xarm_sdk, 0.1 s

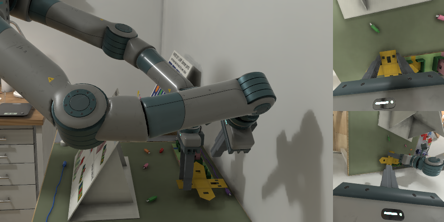R 690 -318 1021, -4 65 -76, -5 76 65, 0. L 659 -132 846, 0 0 -100, 2 100 0, 57. Base. Camera 393 -1230 1412, 17 94 -29, 99 -16 5
right.set_servo_cartesian([690.0, -317.9, 1021.2, 139.2, 0.1, -176.0])
right.set_gripper_position(0)
left.set_servo_cartesian([658.6, -132.2, 846.1, 179.9, -0.1, 178.7])
left.set_gripper_position(378)
base.move(0.0, 0.0, 0.0)

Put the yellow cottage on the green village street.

right.set_servo_cartesian([690.1, -317.6, 1021.2, 139.3, 0.1, -176.0])
left.set_servo_cartesian([658.3, -133.5, 835.6, 179.9, -0.2, 178.6])
left.set_gripper_position(357)
base.move(0.0, -0.1, 0.0)
